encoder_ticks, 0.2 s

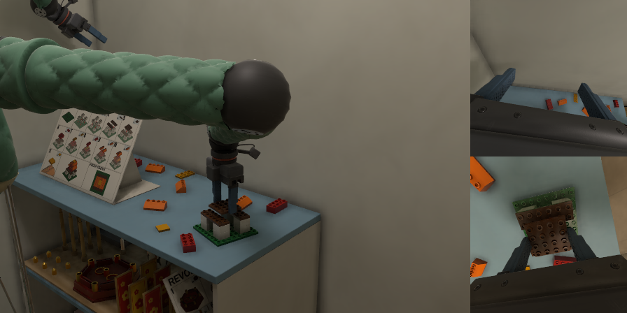R joints 92 71 -116 124 -103 70 -113, 579 -385 80, -1 1 -100, -21 -98 0, 63. L joints 152 -14 146 130 114 52 67, 705 379 440, 75 -18 -64, -8 -98 18, 110. Torso joints 691. Base. Camera -312 -1281 643, 68 66 -32, 69 -72 -1
3094,2859,732,3460,871,2843,766,63,3777,1888,3712,3523,3340,2638,2807,110,691,0,0,2048

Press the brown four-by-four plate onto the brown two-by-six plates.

3086,2857,729,3459,856,2839,775,53,3778,1888,3712,3524,3340,2638,2807,110,691,0,0,2048
